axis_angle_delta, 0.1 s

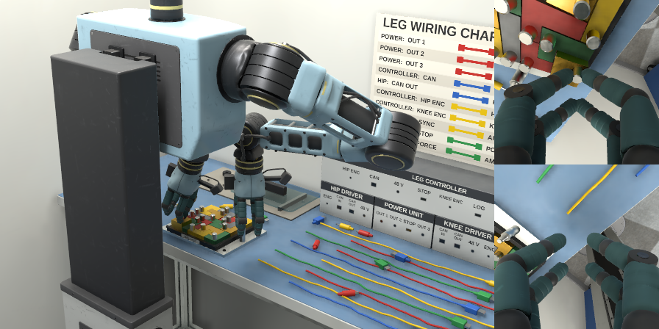R 210 -71 101, 0 1 -100, -69 -73 -1, 20, tips 19 -18 131, 19 18 131, -19 18 131, -19 -18 131. L 215 161 58, -5 32 -95, -94 -35 -6, 5, tips 19 11 130, 19 -10 131, -19 -5 129, -19 5 129. Base. Camera -854 -944 787, 72 59 -37, 64 -77 1

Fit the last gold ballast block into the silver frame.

right position: 0.0 0.0 0.0; rotation: 0.93 -0.36 0.01 0.1; gripper: 2.0; thumb: 0.0 0.0 0.0; index: 0.0 0.0 0.0; middle: 0.0 -0.1 0.0; ring: 0.0 0.0 0.0
left position: 0.0 -0.1 -0.2; rotation: -0.42 -0.89 -0.17 0.1; gripper: 0.0; thumb: 0.0 -2.0 -1.1; index: 0.1 3.3 -2.3; middle: 0.0 2.8 -2.0; ring: 0.0 -2.8 -2.0
base: 0.0 0.0 0.0
